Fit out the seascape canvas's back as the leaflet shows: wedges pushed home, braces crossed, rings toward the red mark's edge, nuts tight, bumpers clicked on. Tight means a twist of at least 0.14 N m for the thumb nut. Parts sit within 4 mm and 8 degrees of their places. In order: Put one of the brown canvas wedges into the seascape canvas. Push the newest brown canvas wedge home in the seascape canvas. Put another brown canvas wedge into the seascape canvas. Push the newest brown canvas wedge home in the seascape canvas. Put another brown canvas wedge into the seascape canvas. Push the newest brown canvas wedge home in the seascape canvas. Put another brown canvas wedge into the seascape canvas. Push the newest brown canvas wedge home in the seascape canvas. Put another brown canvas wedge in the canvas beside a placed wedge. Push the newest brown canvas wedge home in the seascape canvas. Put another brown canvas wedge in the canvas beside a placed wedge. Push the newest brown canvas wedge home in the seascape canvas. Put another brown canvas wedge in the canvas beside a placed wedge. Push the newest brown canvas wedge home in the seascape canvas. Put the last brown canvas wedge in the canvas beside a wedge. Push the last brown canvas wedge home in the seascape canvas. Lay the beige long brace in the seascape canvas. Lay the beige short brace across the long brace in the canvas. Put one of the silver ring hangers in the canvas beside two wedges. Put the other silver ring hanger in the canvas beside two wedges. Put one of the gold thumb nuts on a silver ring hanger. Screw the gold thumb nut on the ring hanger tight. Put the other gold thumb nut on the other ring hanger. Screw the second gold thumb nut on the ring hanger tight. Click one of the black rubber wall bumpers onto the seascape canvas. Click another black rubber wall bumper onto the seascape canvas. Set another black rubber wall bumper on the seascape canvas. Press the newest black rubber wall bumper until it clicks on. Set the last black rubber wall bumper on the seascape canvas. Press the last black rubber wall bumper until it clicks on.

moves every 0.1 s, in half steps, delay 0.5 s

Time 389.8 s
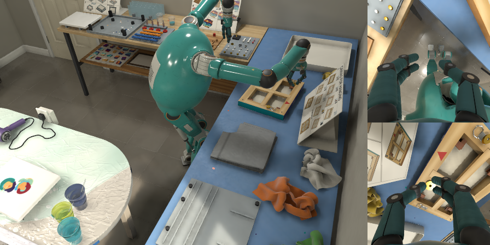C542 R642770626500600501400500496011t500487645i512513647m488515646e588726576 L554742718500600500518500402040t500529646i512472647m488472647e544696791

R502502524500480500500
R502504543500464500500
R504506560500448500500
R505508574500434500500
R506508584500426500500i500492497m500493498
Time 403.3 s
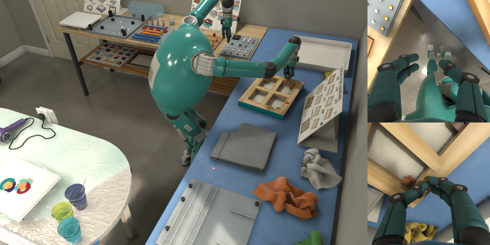C542 R646789671500600500493500600001t500492644i512508646m488512646e598739615 L554742718500600500518500402040t500529646i512472647m488472647e544696791

hold
Rt500510495i500492496m500490495
R502508499t500499499i500502499m500499498
R502504499t500491502i500509501m500505500
R502498499500494500500t500489502i500510501m500506500
R502498499500452500500t500488503i500509501m500507501
R502500499501406502500t500492502i500504501m500503501
R501498502501388502500t500498500i500501500
R501500502500386500500t500501500
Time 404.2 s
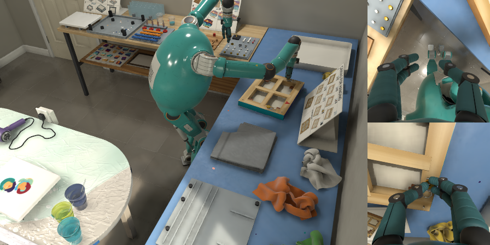C542 R646789671500600500533500594001t500491643i512508646m488512646e597741615 L554742718500600500518500402040t500529646i512472647m488472647e544696791

R503502500500384500500
R501500502500384503500
R501498502501384502500t500501500
R501500502501386502500
R501500502500386500500
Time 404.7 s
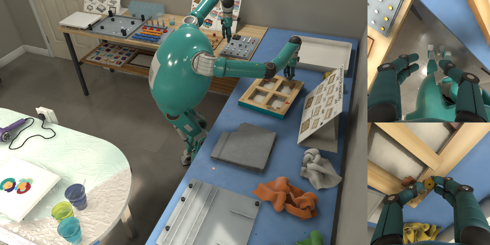C542 R646789671500600500476500597022t500479646i512518647m488518647e598739615 L554742718500600500518500402040t500529646i512472647m488472647e544696791

R500500503500386500500
R500500503501384502500
R500502503501384502500
R498502501501384502500
R498500501500384500500
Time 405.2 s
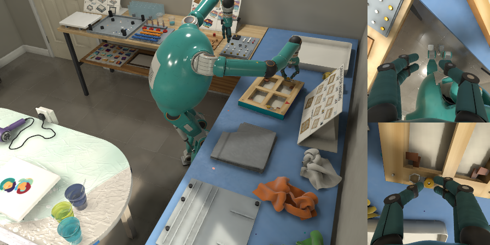C542 R646789671500600500402500522019t500481646i512517646m488518647e598737615 L554742718500600500518500402040t500529646i512472647m488472647e544696791

R498500501500384500500
R497500500501386502500
R499500498501384502500
R499500498500384500500
R499500498500384500500
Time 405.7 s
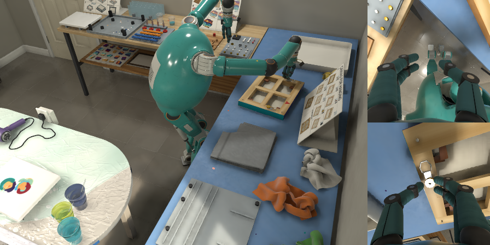C542 R646789672500600500436500423019t500481646i512517646m488518647e598735615 L554742718500600500518500402040t500529646i512472647m488472647e544696791

R499500498498386501500
R499500498500384503500
R499500498501384502500
R500500497501386502500
R500500500501384502500
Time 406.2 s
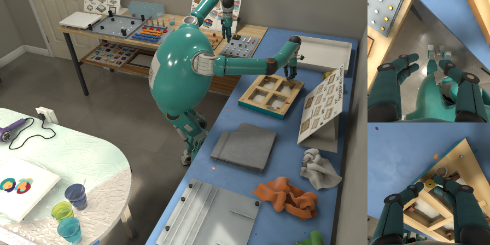C542 R646789672500600500540500409019t500481646i512517646m488518647e598733614 L554742718500600500518500402040t500529646i512472647m488472647e544696791

R500500500500384500500
R500502497500392500500
R502502499498432501500
R502500499
hold
